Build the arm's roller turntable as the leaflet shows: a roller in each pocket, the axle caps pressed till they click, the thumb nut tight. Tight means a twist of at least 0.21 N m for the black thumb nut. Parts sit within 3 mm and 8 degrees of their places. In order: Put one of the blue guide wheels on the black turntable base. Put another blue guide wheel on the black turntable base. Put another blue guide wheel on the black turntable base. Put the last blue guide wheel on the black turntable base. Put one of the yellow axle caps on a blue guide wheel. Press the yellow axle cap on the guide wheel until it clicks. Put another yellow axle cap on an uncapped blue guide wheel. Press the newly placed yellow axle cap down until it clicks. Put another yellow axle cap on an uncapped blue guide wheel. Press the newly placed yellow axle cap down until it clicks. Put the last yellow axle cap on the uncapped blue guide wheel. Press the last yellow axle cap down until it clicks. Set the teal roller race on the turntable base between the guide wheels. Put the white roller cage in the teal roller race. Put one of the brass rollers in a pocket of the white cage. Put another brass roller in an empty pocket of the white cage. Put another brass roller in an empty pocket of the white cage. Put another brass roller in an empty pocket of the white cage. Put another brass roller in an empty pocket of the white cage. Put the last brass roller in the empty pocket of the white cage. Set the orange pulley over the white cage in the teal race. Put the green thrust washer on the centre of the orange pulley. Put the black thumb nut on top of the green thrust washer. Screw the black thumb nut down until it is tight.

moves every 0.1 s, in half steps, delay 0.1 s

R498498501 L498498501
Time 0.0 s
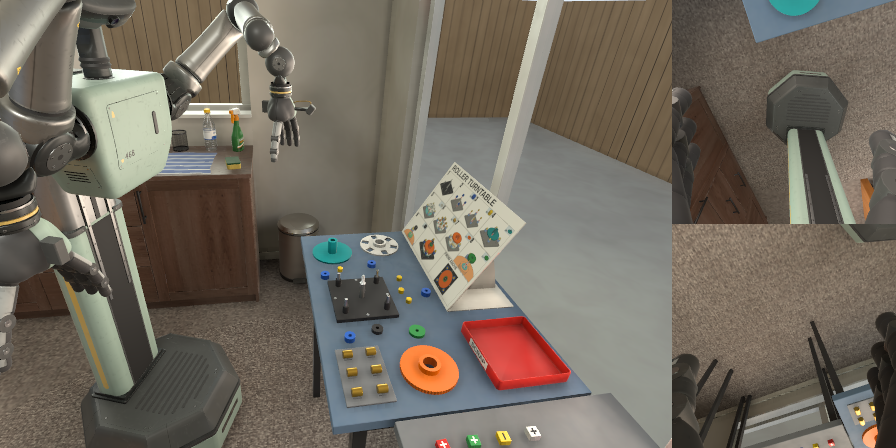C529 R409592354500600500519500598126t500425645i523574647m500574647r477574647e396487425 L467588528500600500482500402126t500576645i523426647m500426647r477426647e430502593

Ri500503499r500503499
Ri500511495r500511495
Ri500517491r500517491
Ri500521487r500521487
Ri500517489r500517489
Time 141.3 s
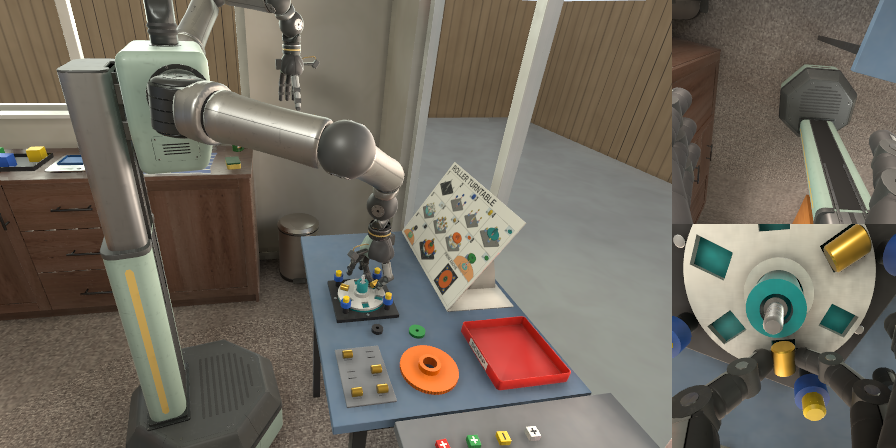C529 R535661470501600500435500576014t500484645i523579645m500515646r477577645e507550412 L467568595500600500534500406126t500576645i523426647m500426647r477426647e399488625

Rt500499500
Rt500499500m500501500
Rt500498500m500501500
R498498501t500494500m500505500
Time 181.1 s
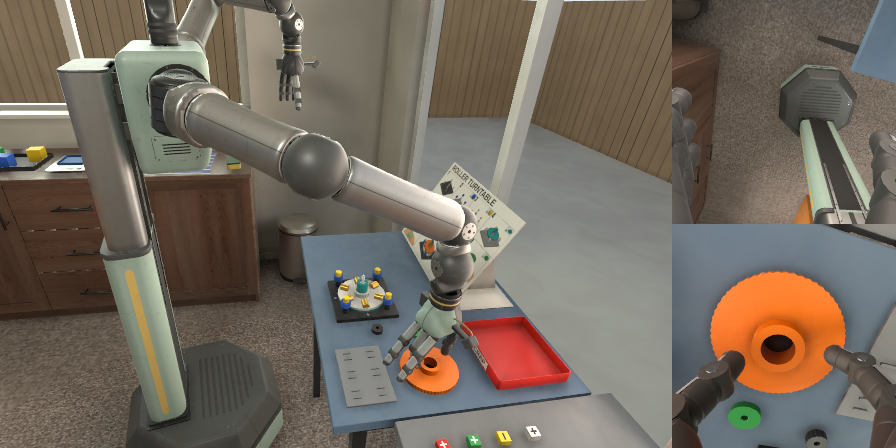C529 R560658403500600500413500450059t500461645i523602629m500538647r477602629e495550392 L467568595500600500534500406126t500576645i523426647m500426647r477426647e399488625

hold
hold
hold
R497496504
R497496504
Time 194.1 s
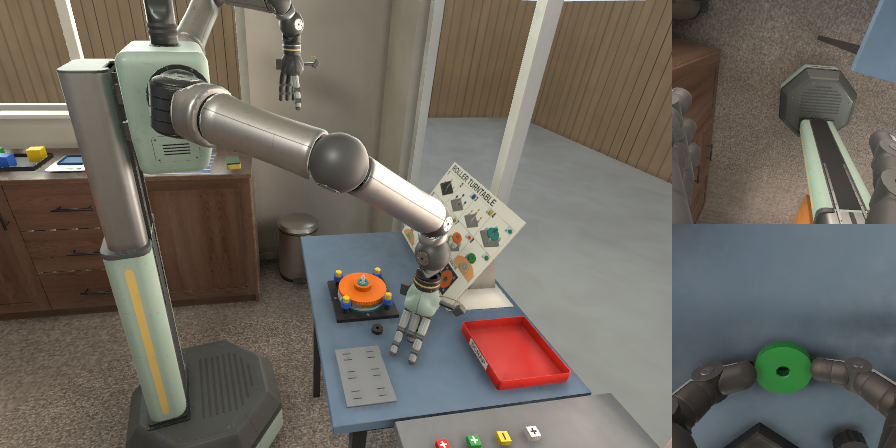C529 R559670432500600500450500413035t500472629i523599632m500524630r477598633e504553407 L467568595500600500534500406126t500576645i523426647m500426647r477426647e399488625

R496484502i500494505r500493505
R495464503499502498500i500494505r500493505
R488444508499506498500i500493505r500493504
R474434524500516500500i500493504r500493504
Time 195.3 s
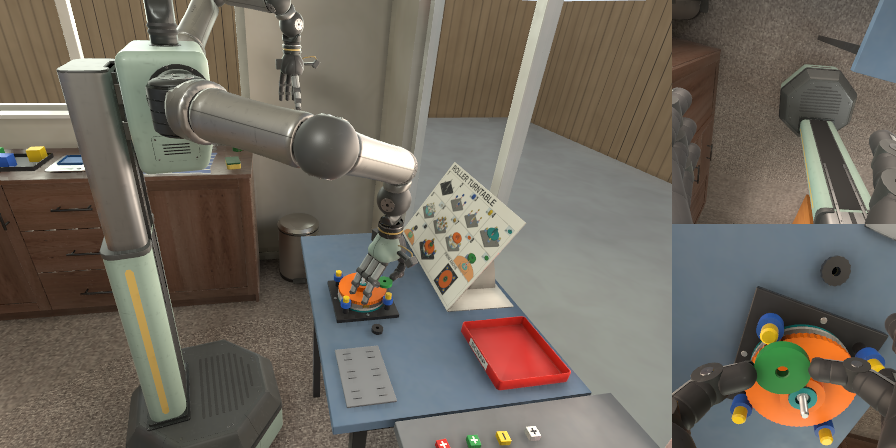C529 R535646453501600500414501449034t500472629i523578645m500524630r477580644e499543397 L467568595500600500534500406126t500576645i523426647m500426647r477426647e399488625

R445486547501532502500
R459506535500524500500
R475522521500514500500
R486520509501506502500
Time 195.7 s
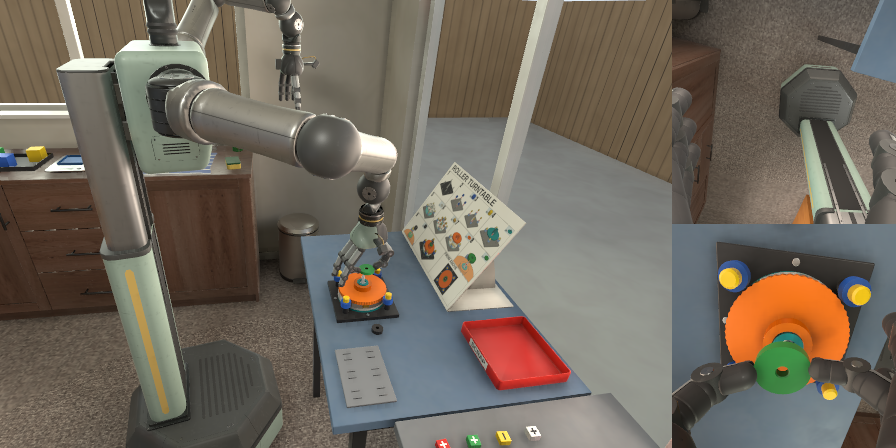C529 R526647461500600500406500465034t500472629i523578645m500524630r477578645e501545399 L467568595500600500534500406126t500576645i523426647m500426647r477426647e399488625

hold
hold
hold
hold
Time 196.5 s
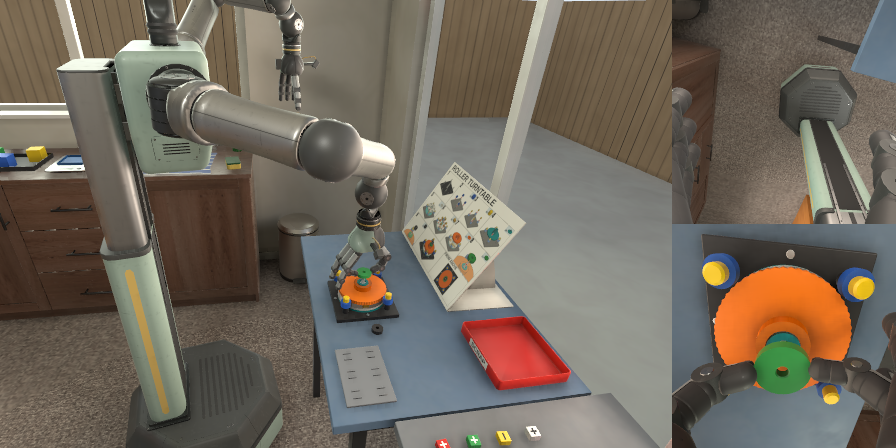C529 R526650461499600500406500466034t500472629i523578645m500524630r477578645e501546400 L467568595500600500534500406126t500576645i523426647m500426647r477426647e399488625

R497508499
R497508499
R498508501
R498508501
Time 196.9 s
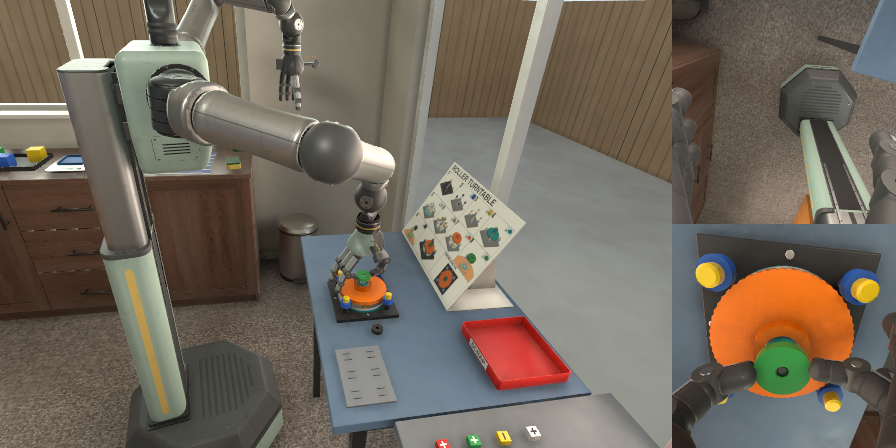C529 R525652461499600500406499466034t500472629i523578645m500524630r477578645e501547400 L467568595500600500534500406126t500576645i523426647m500426647r477426647e399488625

R497510499
R499510498
R500508500
R498506501499500498500
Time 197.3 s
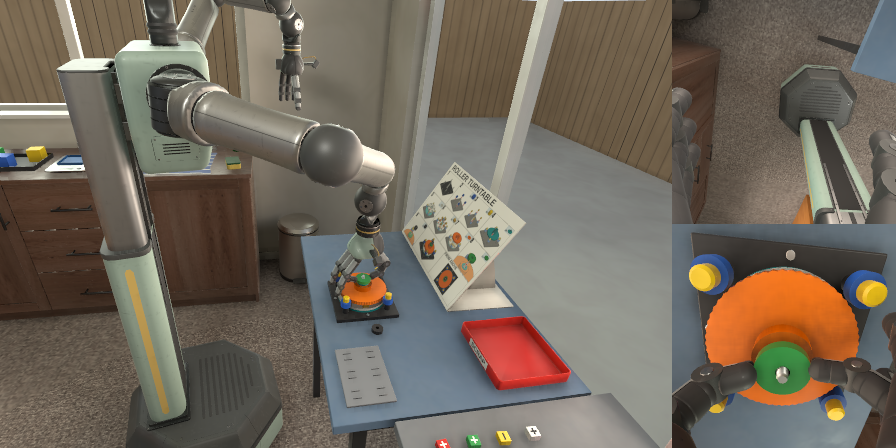C529 R526654461499600500406500466034t500472629i523578645m500524630r477578645e501548401 L467568595500600500534500406126t500576645i523426647m500426647r477426647e399488625

R497504499
hold
hold
hold
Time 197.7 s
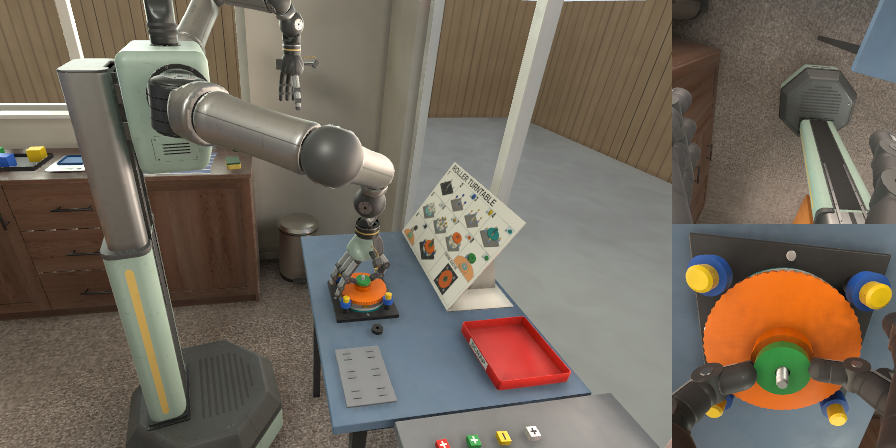C529 R526655461500600500406500466034t500472629i523578645m500524630r477578645e501549401 L467568595500600500534500406126t500576645i523426647m500426647r477426647e399488625

Rt500502499m500497499
Rt500501500m500499500
Rt500499500m500501500
Rt500499500
Rt500498500m500501500
R498494501m500501500
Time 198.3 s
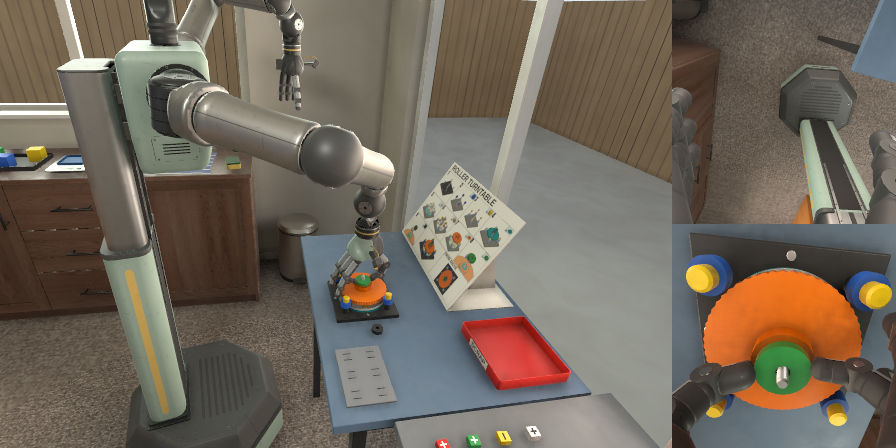C529 R526655461500600500406500466037t500471629i523578645m500526631r477578645e501549401 L467568595500600500534500406126t500576645i523426647m500426647r477426647e399488625

R498474501t500494500i500502499m500505500r500502499
R498456501t500495501i500513493m500506500r500512494
R497466499i500516491r500514492
Ri500516491r500514492
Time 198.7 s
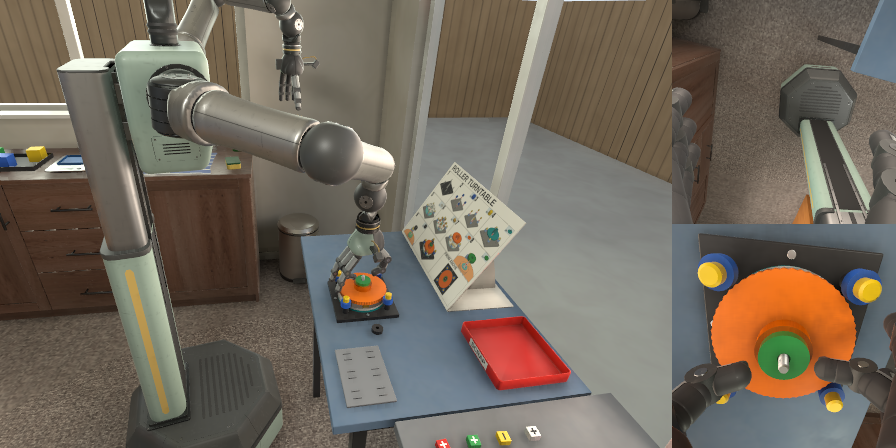C529 R526649462500600500406500466046t500467629i523584642m500530631r477584642e501546399 L467568595500600500534500406126t500576645i523426647m500426647r477426647e399488625

Ri500513491r500513491
Ri500509493r500511492
Ri500504496r500508494
Ri500504496
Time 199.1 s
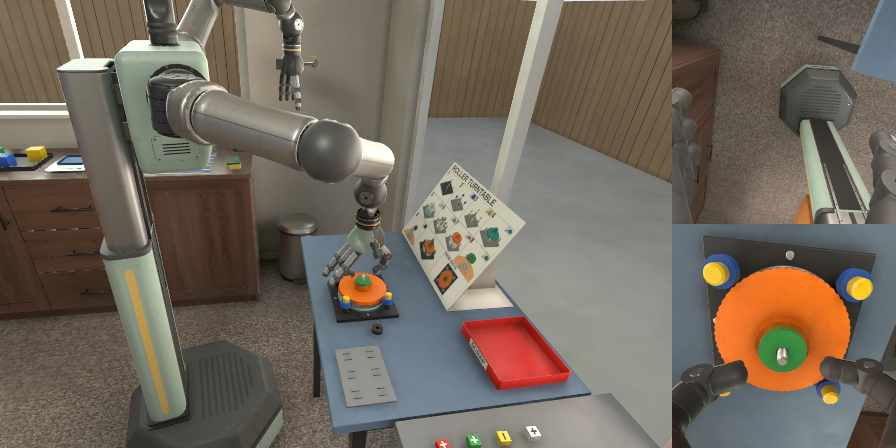C529 R525649461500600500406500466049t500466630i523599632m500532631r477599632e501546399 L467568595500600500534500406126t500576645i523426647m500426647r477426647e399488625

Rt500499502m500502503
Rt500490510m500511510
Rt500478515i500501499m500526515r500501499
Rt500465513m500531513
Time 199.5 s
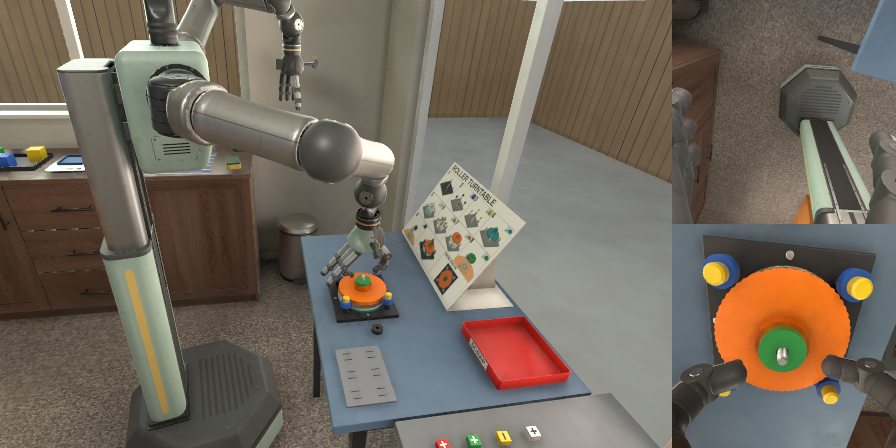C529 R525649461500600500406500466061t500461636i523602629m500539638r477601631e501546399 L467568595500600500534500406126t500576645i523426647m500426647r477426647e399488625

Rm500526506r500502498
Rm500514502
Rt500490499m500509500
hold
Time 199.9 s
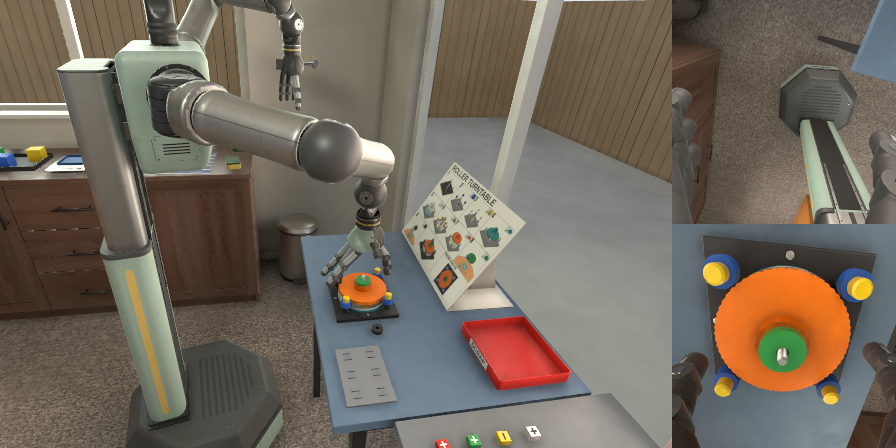C529 R525649461500600500406500466126t500428646i523602629m500571647r477601631e501546399 L467568595500600500534500406126t500576645i523426647m500426647r477426647e399488625

hold
hold
R499492498t500503500m500497500r500502498
R499486498t500507500m500493500
R500484491500502500500t500510499m500490499
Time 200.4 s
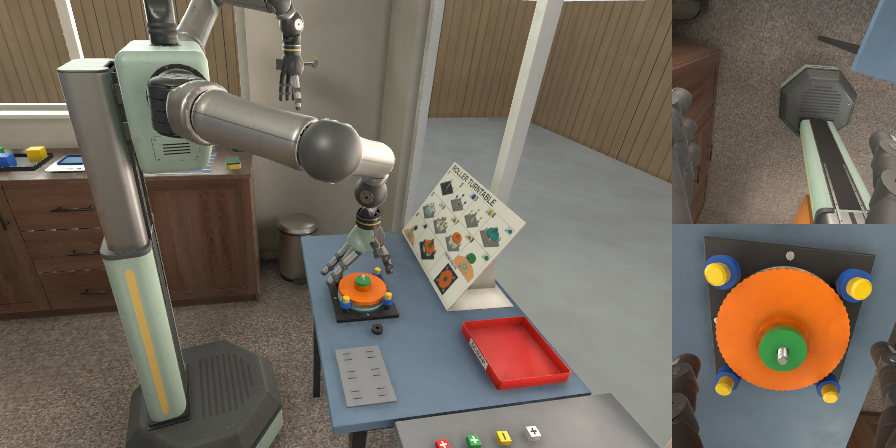C529 R526647461500600500406500466125t500428646i523602629m500570647r477601631e501546399 L467568595500600500534500406126t500576645i523426647m500426647r477426647e399488625

R502488481500504500500t500510499m500490499r500502498
R503494474500504500500t500509499m500490499e490488485
R505498469500504500500t500508500m500490500e491492486
R507500468500506500500t500506500m500489500
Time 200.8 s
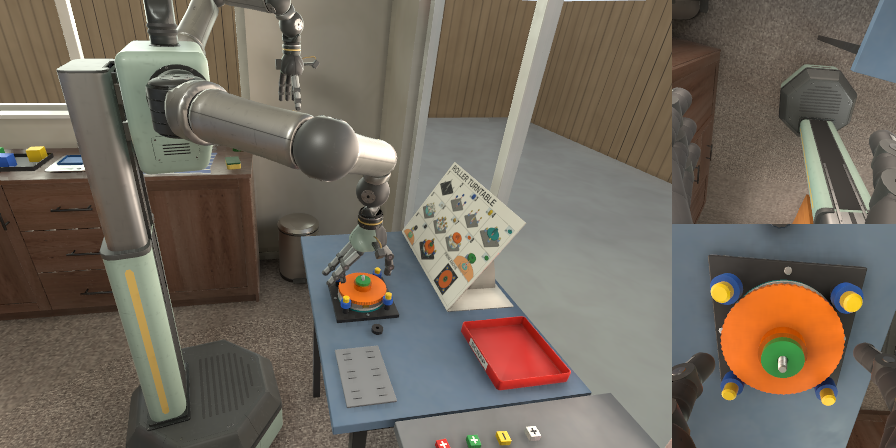C529 R527646456500600500405500469101t500439645i523602629m500557646r477600631e498544395 L467568595500600500534500406126t500576645i523426647m500426647r477426647e399488625

R508504465500506500500t500506500m500489500
R508506465500506500500t500507500m500489500
R506508466500506500500t500507500m500489500
R506508466500506500500t500508500m500488500
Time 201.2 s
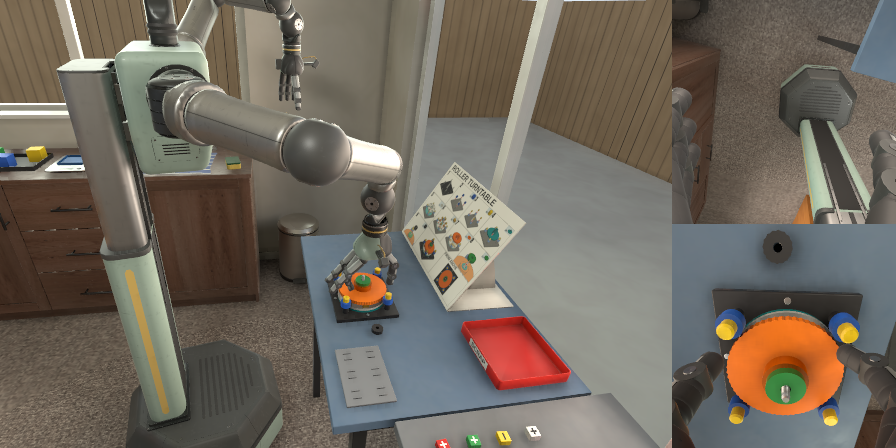C529 R529647449500600500404500473081t500446645i523602629m500544647r477600631e495545391 L467568595500600500534500406126t500576645i523426647m500426647r477426647e399488625

R506508466500504500500t500508500m500488500
R506508466500504500500t500509499m500488500
R507510468500506500500t500509499m500495500
R507512468499506498500t500509500m500495500
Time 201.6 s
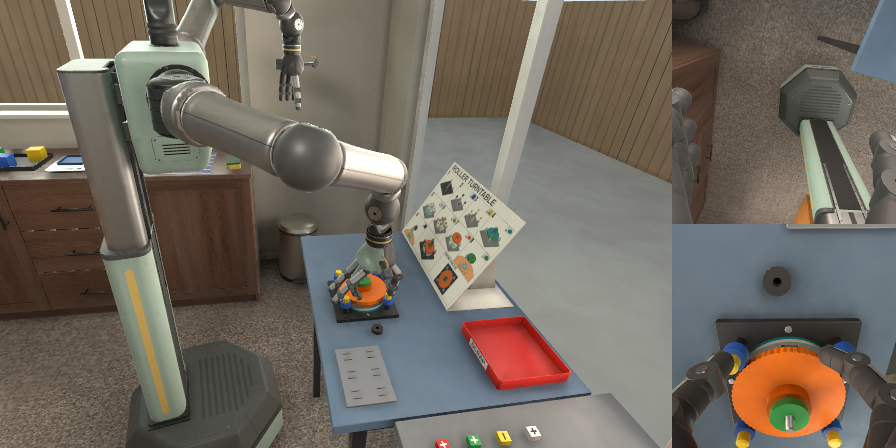C529 R531650441499600500403500477059t500455645i523602629m500532647r477600631e492545388 L467568595500600500534500406126t500576645i523426647m500426647r477426647e399488625

R505512469499506498500t500509500m500496500
R505512469500506500500t500510500
R505514469500504500500m500499500
R504516476500502500500t500503500i500499501m500494499r500501499
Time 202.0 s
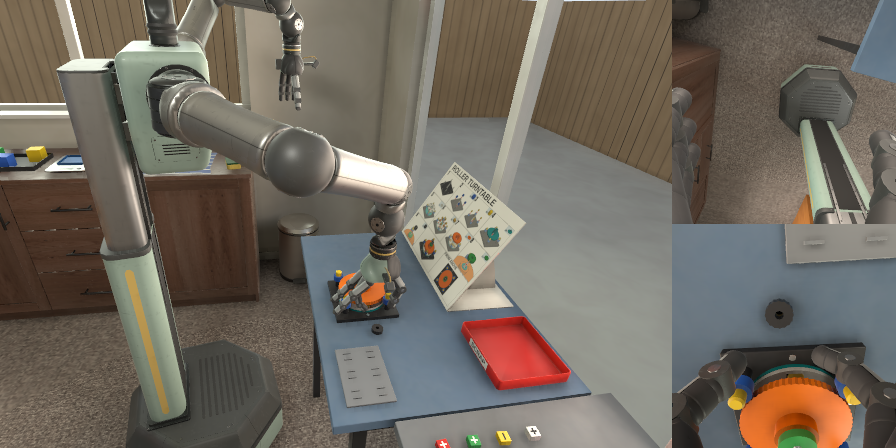C529 R532653434500600500402500481046t500465645i523602629m500528647r477600631e490546385 L467568595500600500534500406126t500576645i523426647m500426647r477426647e399488625

R504516480500504500500i500501500m500499500r500502498
R500516487t500503500
R499516489t500502500m500499500
R500514496t500505499i500496503m500494498r500501499
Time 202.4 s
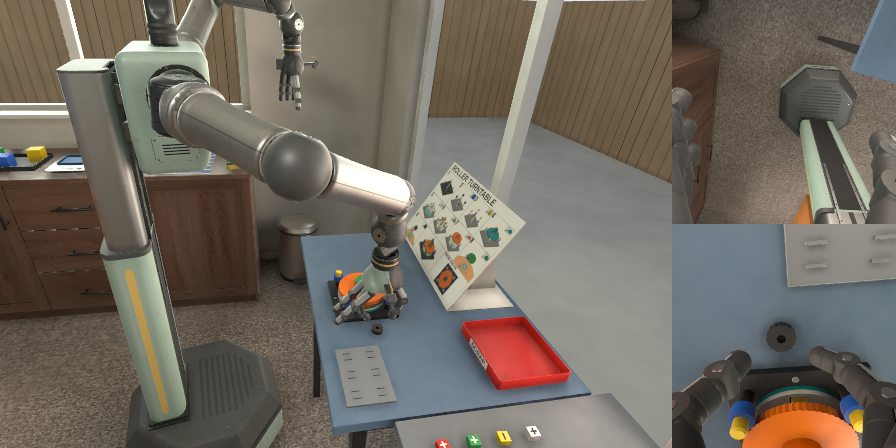C529 R533657431499600500402499483042t500467645i523603629m500527646r477599632e489548385 L467568595500600500534500406126t500576645i523426647m500426647r477426647e399488625

R498510501t500502500i500499500m500501500r500503497
Rt500503500r500504496
Ri500502498r500504496
R498498501i500501500
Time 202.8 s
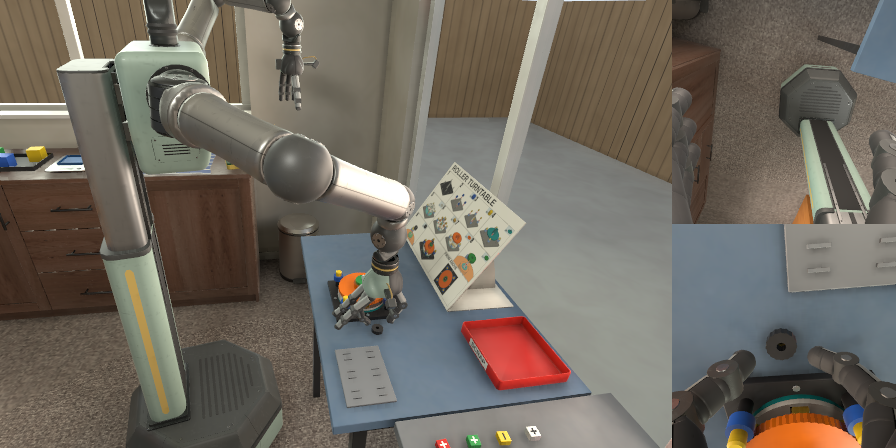C529 R533659431500600500402500483039t500470645i523602629m500527646r477599632e490548385 L467568595500600500534500406126t500576645i523426647m500426647r477426647e399488625

Ri500500501
R498500501i500500501m500501500
R499514503
R500530504
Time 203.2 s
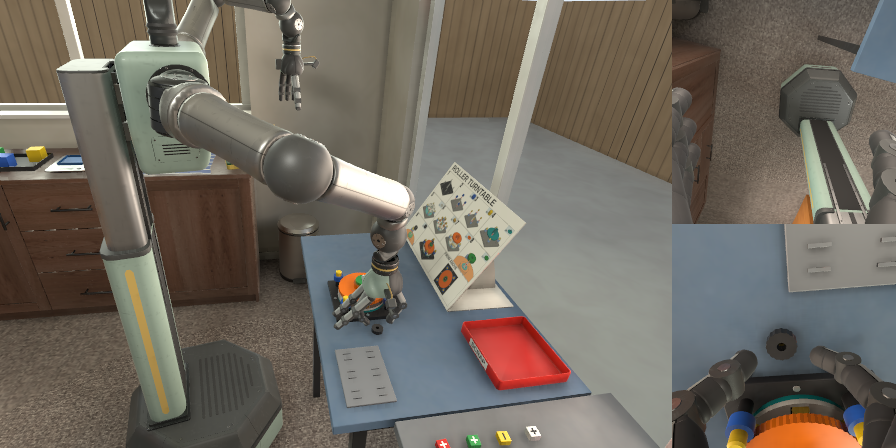C529 R534660431500600500402500483040t500470645i523602630m500528646r477598633e490549386 L467568595500600500534500406126t500576645i523426647m500426647r477426647e399488625

R499536503i500501499
R498532501i500502498e511506513
R498516501
R498502501
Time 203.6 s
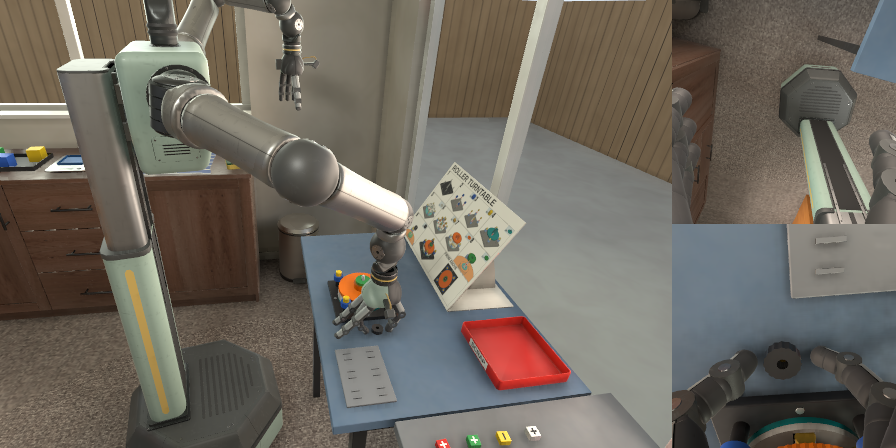C529 R534667432500600500402500483040t500471645i523601631m500528646r477598633e492551388 L467568595500600500534500406126t500576645i523426647m500426647r477426647e399488625

hold
hold
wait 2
R497498499t500503500i500502498m500497500
R497496499t500507500m500493500
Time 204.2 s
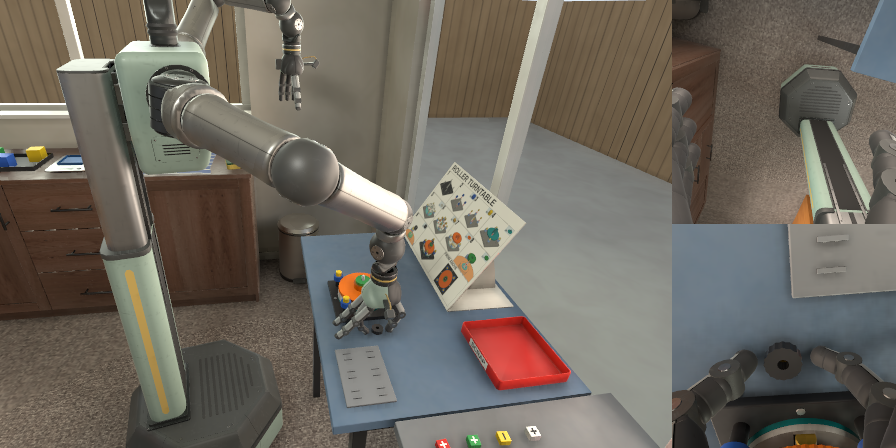C529 R534667432500600500402500483039t500471645i523601631m500528646r477598633e492551388 L467568595500600500534500406126t500576645i523426647m500426647r477426647e399488625

Rt500510500m500490500
Rt500501500m500498500
Rt500504499i500501499m500494498r500503498
Rt500501500i500502498m500499500r500504496
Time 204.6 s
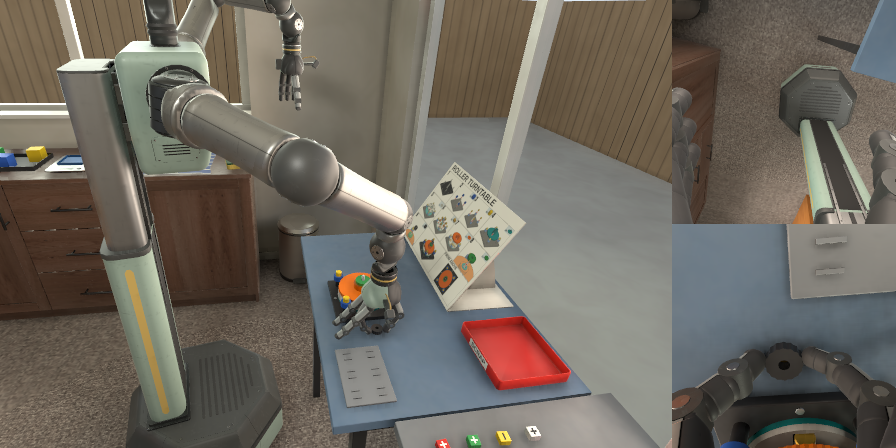C529 R534666431500600500402500483027t500476645i523600631m500521646r477599633e492551388 L467568595500600500534500406126t500576645i523426647m500426647r477426647e399488625

Rt500505499i500501499m500494499r500503497
Rt500506499i500498501m500492498r500498502
R498494501t500503500i500497503m500495499r500494505
R498484501m500495499
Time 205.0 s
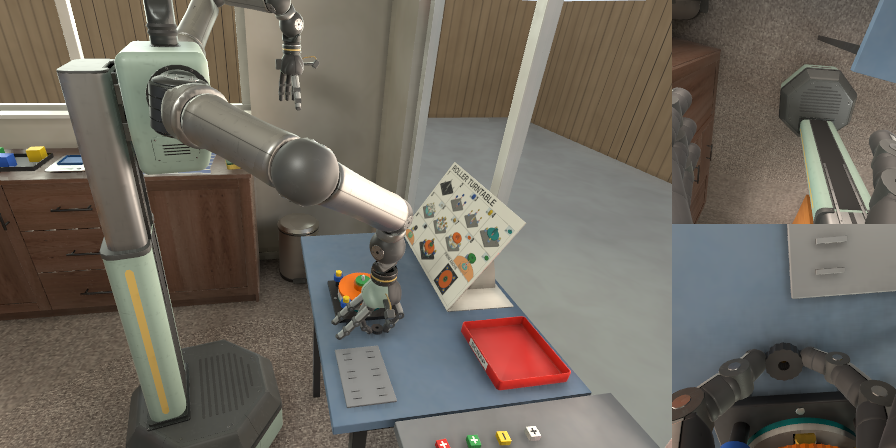C529 R534666432500600500402500483024t500478645i523596635m500519646r477599632e492551388 L467568595500600500534500406126t500576645i523426647m500426647r477426647e399488625

R497466504t500503499i500499500r500495504
R494448512500498500500t500504499m500494499r500496503
R491436533500490500500i500498502m500494498r500496503
R484434554500482500500t500505499i500494504m500493498
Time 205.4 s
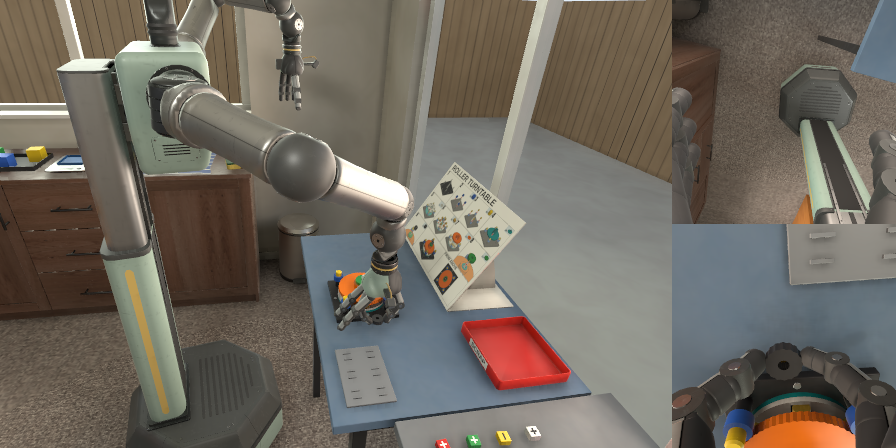C529 R533656435500600501402500479024t500478645i523595636m500519647r477593637e491547386 L467568595500600500534500406126t500576645i523426647m500426647r477426647e399488625

R480442569500476500500r500497502
R478450579500474500500t500506498i500496503m500492497
R475460583498472501500i500495503m500491497r500497502
R478468579498474501500i500495503r500496502e540486550
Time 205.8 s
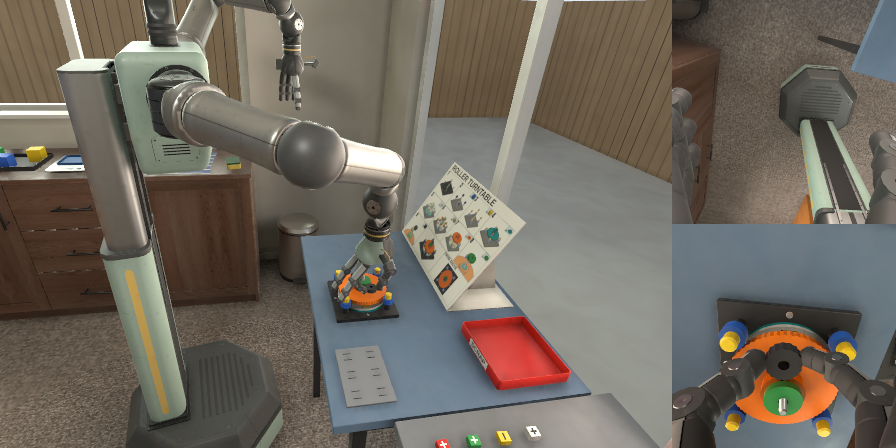C529 R528645451500600500408500461023t500478645i523589640m500519646r477590639e496544392 L467568595500600500534500406126t500576645i523426647m500426647r477426647e399488625

R482484564500478500500i500497502r500496503e535488545
R486498545500486500500i500496502r500496502
R491504522501492502500t500506498m500490497r500496502
Rr500499500
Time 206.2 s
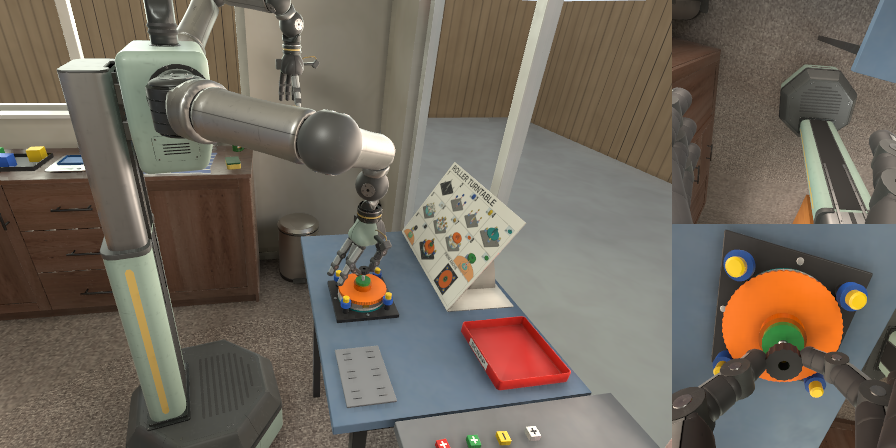C529 R526644461500600499413499450023t500479645i523583643m500519646r477585642e501543399 L467568595500600500534500406126t500576645i523426647m500426647r477426647e399488625

R497500499502500499500i500497501r500497501
R497498499i500497502r500496502
Ri500496502r500495502
Rt500507498i500498501m500488496r500496502
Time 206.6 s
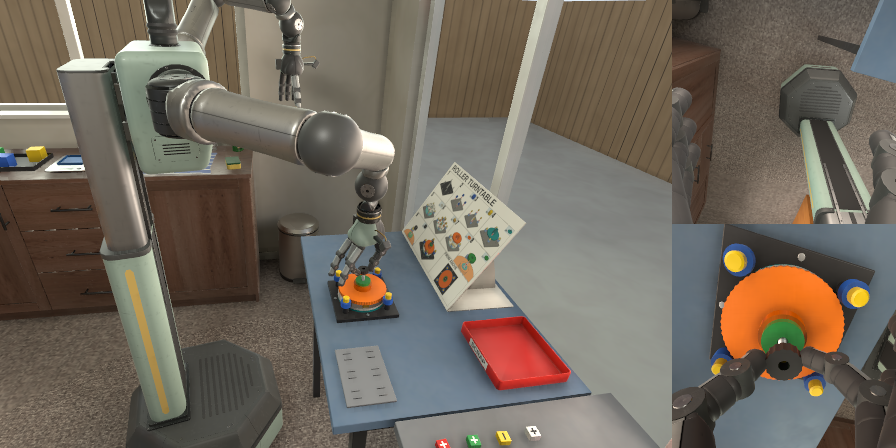C529 R526644461500600500413500450023t500479645i523580644m500519646r477581644e501543399 L467568595500600500534500406126t500576645i523426647m500426647r477426647e399488625

R500502500t500512496i500500499m500482493r500498501
R499508498i500499500m500481493r500499501
R499510498t500513495m500481492r500499500
R499508498
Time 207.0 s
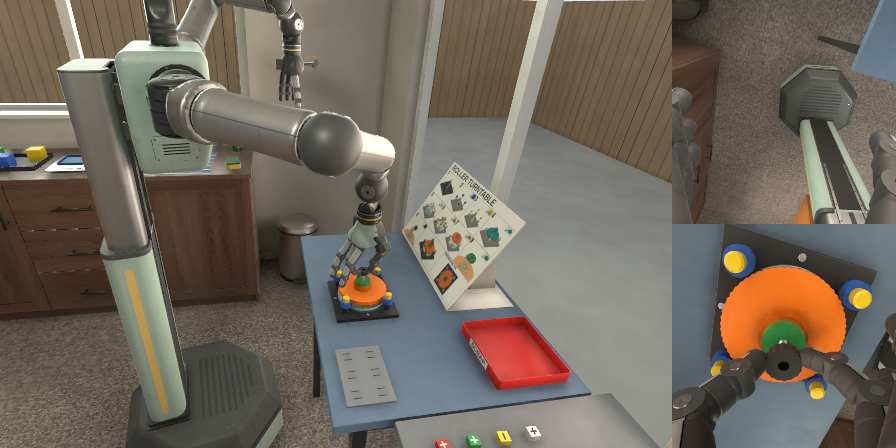C529 R526646461500600500413500450022t500479645i523579645m500518646r477579645e501544399 L467568595500600500534500406126t500576645i523426647m500426647r477426647e399488625

R498506501r500499500
R498506501
R497506499
R497508499
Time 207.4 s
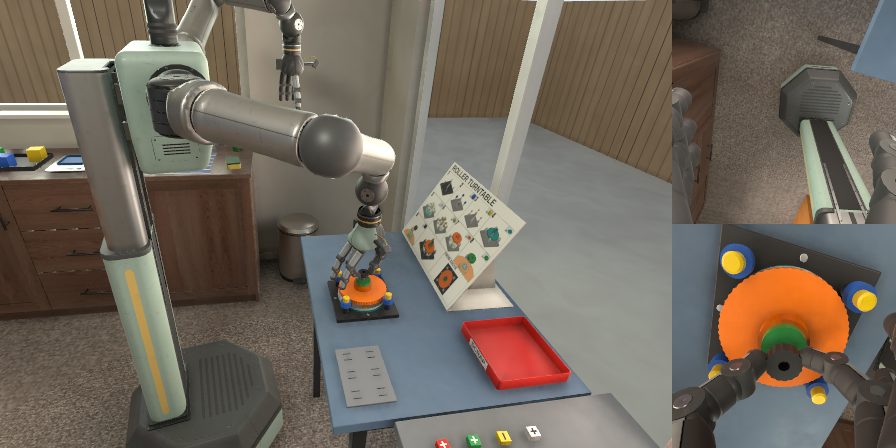C529 R526647461500600500413500450021t500479644i523578645m500518646r477578645e501544399 L467568595500600500534500406126t500576645i523426647m500426647r477426647e399488625

hold
hold
hold
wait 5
R497498499500546500500
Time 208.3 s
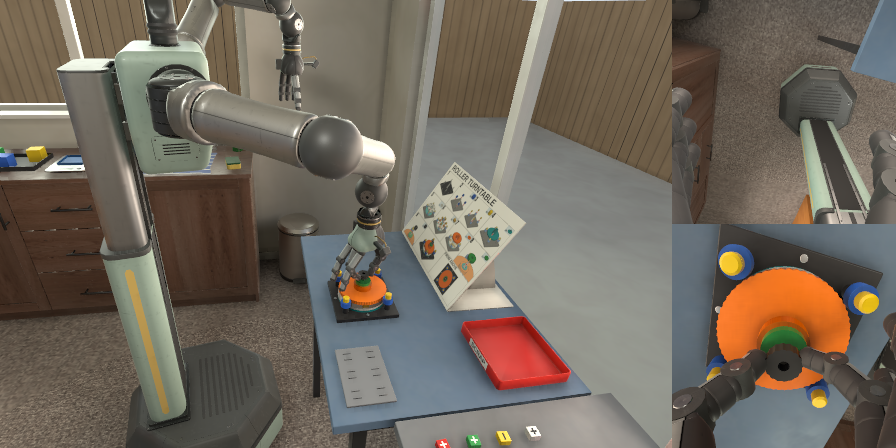C529 R526648461500600500413500450021t500479644i523578645m500518646r477578645e501545400 L467568595500600500534500406126t500576645i523426647m500426647r477426647e399488625

R496498500500592500500t500511497m500483494
R496500500500608500500
R496500500499610498500t500510497m500484494
R497500499499610498500e501506502
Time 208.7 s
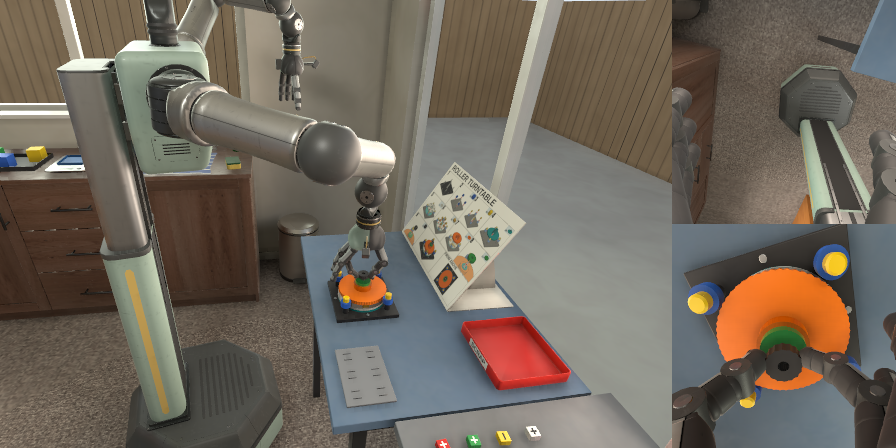C529 R525648461500600500403500523022t500479645i523578645m500518646r477578645e500548399 L467568595500600500534500406126t500576645i523426647m500426647r477426647e399488625

R498500501500608500500
R498500501500610500500m500485495
R497500499499610498500
R497500499499610498500e500504500
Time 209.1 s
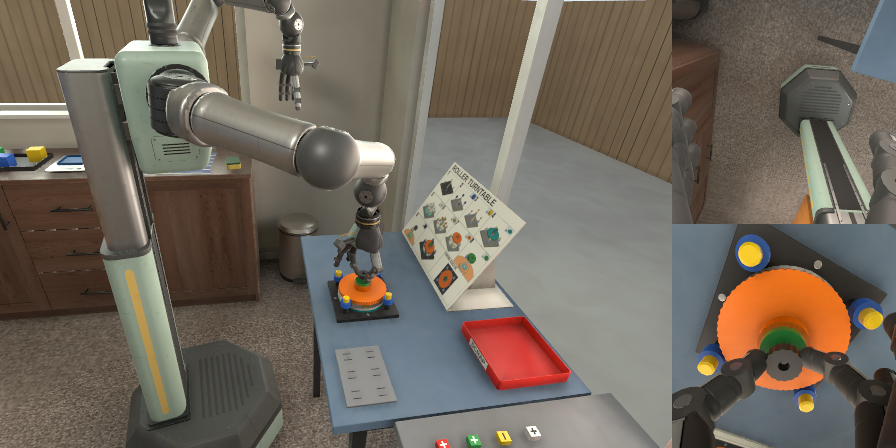C529 R525648462500600500451500587022t500479645i523578645m500519646r477578645e500550398 L467568595500600500534500406126t500576645i523426647m500426647r477426647e399488625

R497500499500610500500
R499500498500612500500
R499500498500610500500
R499500498499608498500e502500504
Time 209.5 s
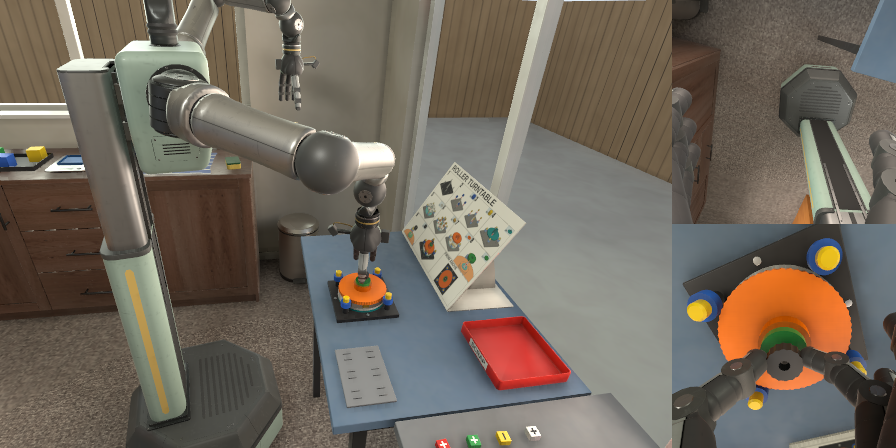C529 R525648462500600500532500595022t500479645i523578645m500519646r477578645e500551398 L467568595500600500534500406126t500576645i523426647m500426647r477426647e399488625

R499500498499608498500e505490506
R499500498500608500500
R497500499500610500500t500508497
R498500496500610500500e502506504
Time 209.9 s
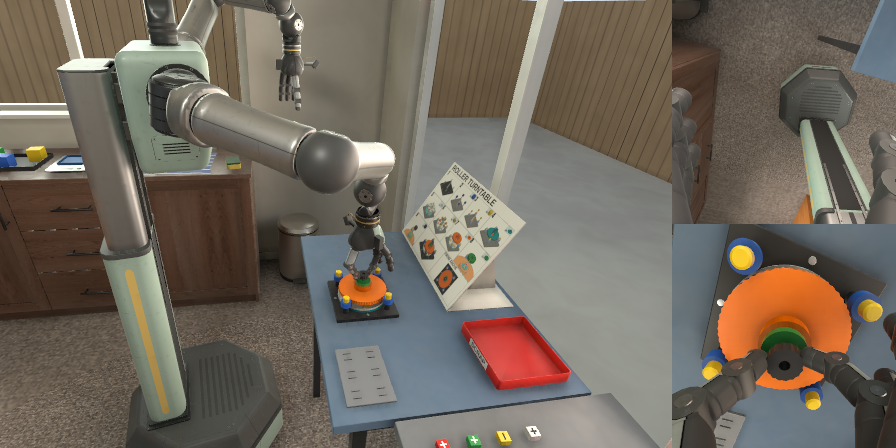C529 R525648463500600500592500540022t500480645i523578645m500519646r477578645e500551398 L467568595500600500534500406126t500576645i523426647m500426647r477426647e399488625

R496500497500600500500
R496500497500562500500
R496500497498522501500
hold
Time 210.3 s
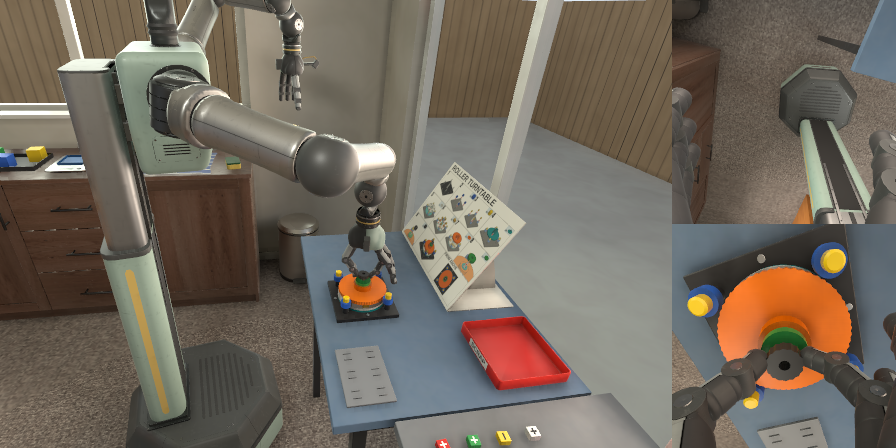C529 R526648463500600500600500492022t500479645i523578645m500519646r477578645e500552399 L467568595500600500534500406126t500576645i523426647m500426647r477426647e399488625

hold
R494500496500498500500t500506498m500488496
Rt500502500m500496499
Rt500499500m500500501
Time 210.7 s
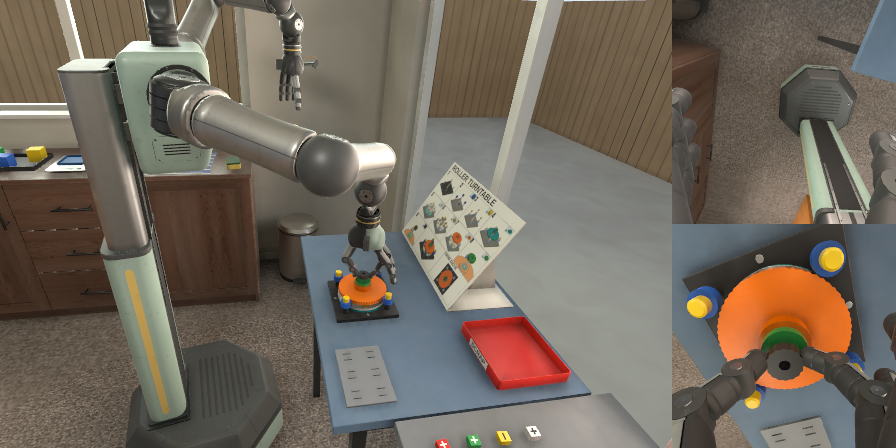C529 R526648463500600500600500492023t500479645i523578645m500520647r477578645e500552399 L467568595500600500534500406126t500576645i523426647m500426647r477426647e399488625

R496500497500492500500m500501500
R496500497500454500500t500499500
R496500497500412500500t500498500m500500499
R498500501500394500500t500497500m500502500e505488506
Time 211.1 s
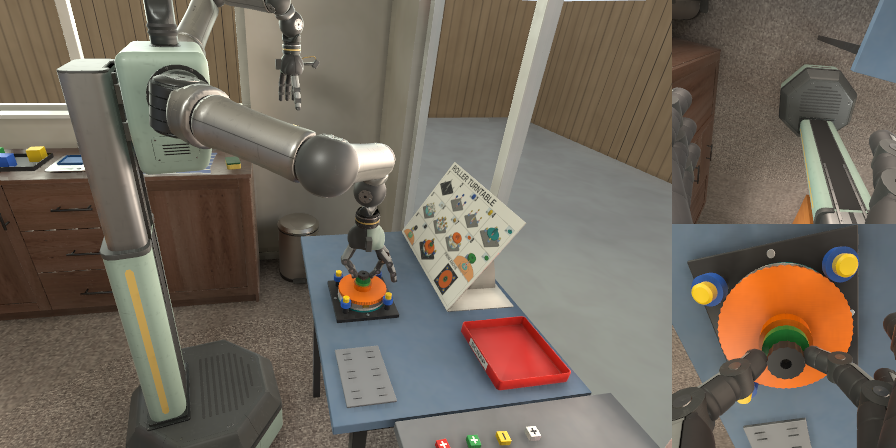C529 R525648462500600500597500525027t500478645i523578645m500522647r477578645e500552398 L467568595500600500534500406126t500576645i523426647m500426647r477426647e399488625

R498498501498392501500t500496500m500503500
R500496500498394501500
R498498501501392502500i500508496r500508496
R497498499501392502500i500516491r500514493e505488506
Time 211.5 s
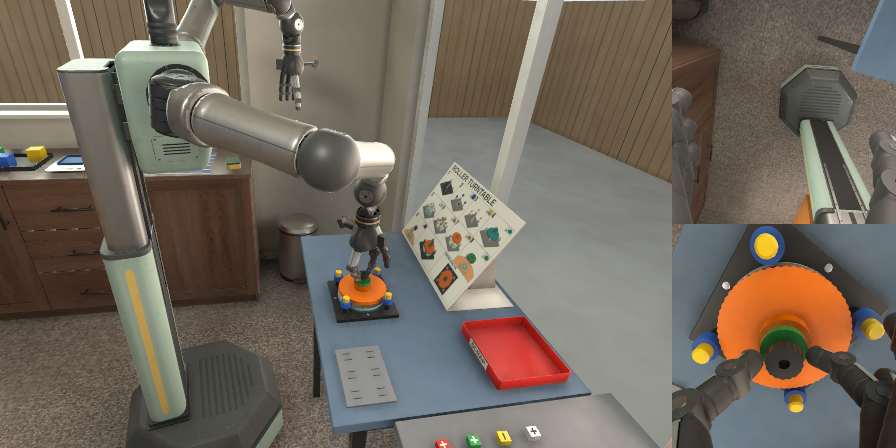C529 R525648462500600500547500588033t500474645i523579644m500525647r477579644e500550399 L467568595500600500534500406126t500576645i523426647m500426647r477426647e399488625

R499498498500392500500t500499500i500517490r500514492
R500498500500392500500i500515490r500513491
R498498501500392500500i500510492r500512491
R497498499500394500500i500507494e505486506
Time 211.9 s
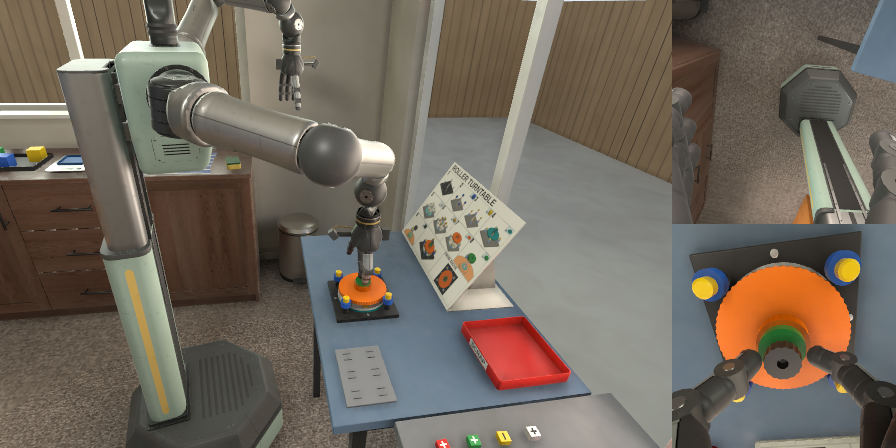C529 R525648462500600500468500595034t500474645i523598633m500525647r477597634e501547400 L467568595500600500534500406126t500576645i523426647m500426647r477426647e399488625

R499500498500392500500r500506495
R500498500500392500500
R498498501500392500500
R497498499500394500500
